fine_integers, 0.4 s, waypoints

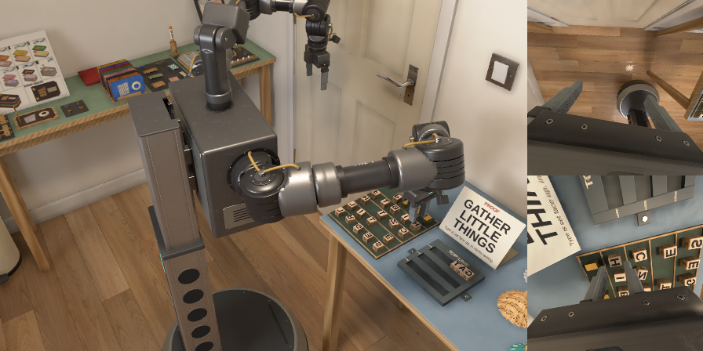R 570 -182 56, 0 0 -100, -98 -17 0, 31. L 524 426 225, 0 0 -100, 0 -100 0, 110. Base. Camera -189 -1001 1070, 25 73 -63, 93 -36 -4
57027,-18218,5607,24063,-20182,-48,3085,52416,42632,22495,31414,6,-10,11000,0,0,0

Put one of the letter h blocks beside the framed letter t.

57066,-18194,2202,24210,-20030,25,3085,52408,42620,22502,31416,7,-8,11000,-3,0,4
